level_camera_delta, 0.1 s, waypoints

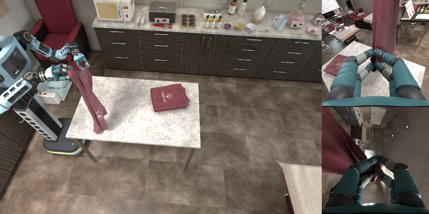R -522 814 802, 98 -8 19, -11 -99 10, 0, tips 18 -1 131, 19 12 133, -19 8 132, -19 -6 133. L -570 1066 1078, 55 38 -74, -84 22 -50, 0, tips 18 4 131, 19 -9 132, -19 -8 133, -19 7 132. Base. Camera 1540, 1 83 56, 100 -1 0

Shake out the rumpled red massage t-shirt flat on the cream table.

R509504497500500500500t500522486i500461475m500465476r500537473 L521481521500500500500t500476485i500535475m500536475r500466476 B500500499
